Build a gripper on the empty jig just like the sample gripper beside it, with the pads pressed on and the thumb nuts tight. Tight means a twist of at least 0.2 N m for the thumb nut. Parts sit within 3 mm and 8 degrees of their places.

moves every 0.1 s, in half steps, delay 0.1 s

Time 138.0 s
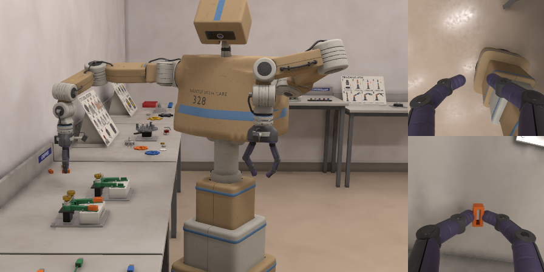C511 R369634746499600500513500401008t500490645i500515646e392543790 L544605630500600500406500534027t500522646i500478646e594518638

R604466434500514498500e501476455
R605466436500516498500e504470443
R606466434499516498500e506466436
R603472436500516498500e512464422
R604478434500516498500e516472415
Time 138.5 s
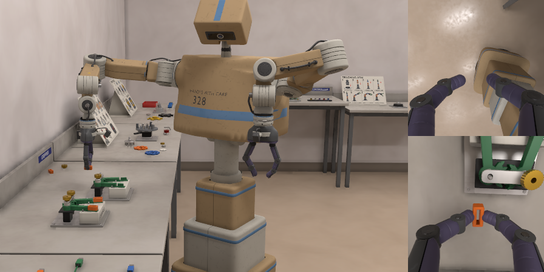C511 R395625729499600499499499400008t500490645i500515646e392535780 L544605630500600500406500534027t500522646i500478646e594518638

R601490435500516498500e521486410
R601504437499516498500
R593518443499514498500
R578528452500512498500
R554530466500508498500
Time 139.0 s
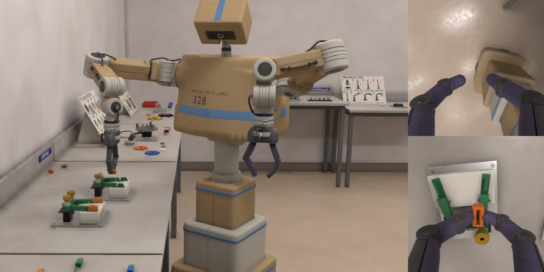C511 R421627712499600500485500401008t500490645i500515646e399534754 L544605630500600500406500534027t500522646i500478646e594518638

R534528480
R516520494498502500500
R504512499t500524486i500460474
hold
hold
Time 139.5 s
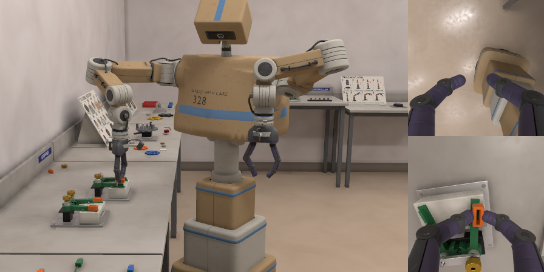C511 R426632709499600500482500402008t500490645i500515646e402538749 L544605630500600500406500534027t500522646i500478646e594518638

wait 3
R499498504
R497498505
hold
hold
R501498502
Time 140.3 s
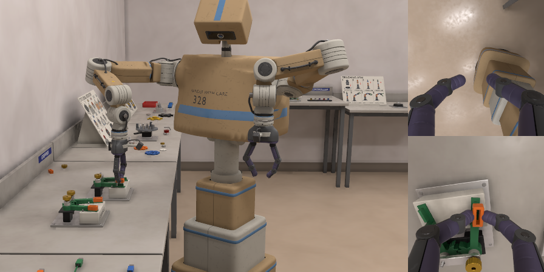C511 R425632709499600500482500402008t500490645i500514646e401538750 L544605630500600500406500534027t500522646i500478646e594518638

hold
R503500505
R502502509500498500500
R502502507
R501504504
R501506502
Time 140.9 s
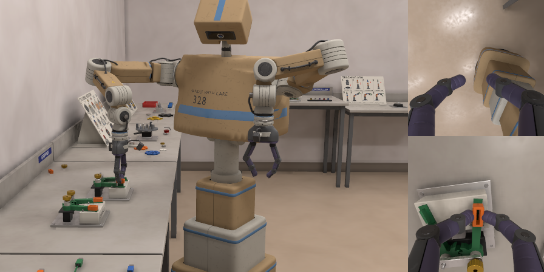C511 R425633710499600500483500401008t500490645i500514646e401539750 L544605630500600500406500534027t500522646i500478646e594518638

R501508502
R501506502
R499508504
R499508504
R500508502
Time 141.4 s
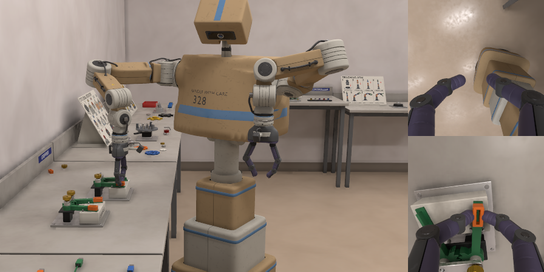C511 R425636710500600500483500401008t500490645i500515646e401540750 L544605630500600500406500534027t500522646i500478646e594518638

R501506502
R501510502
R500514502
R500514502
R500514502
